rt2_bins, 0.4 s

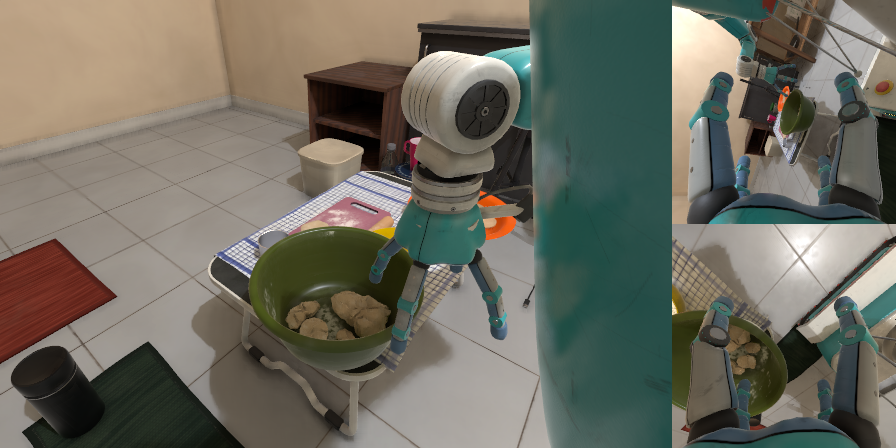R 220 -347 430, -7 0 -100, 0 100 0, 126, tips 0 -73 123, 72 0 123, 0 72 123, -72 0 123. L 330 90 559, -32 -93 -18, -86 36 -36, 126, tips 0 73 123, 73 0 123, 0 -73 123, -73 0 123. Head -52 34. Camera 137 -70 714, 51 -65 -56, -79 -62 0

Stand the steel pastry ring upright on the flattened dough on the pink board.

0 126 128 121 128 131 128 0 128 128 128 128 128 128 128 128 128 128 128 128 129 128 123 128 126 128 0 128 128 128 128 128 128 128 128 128 128 128 128 128 128
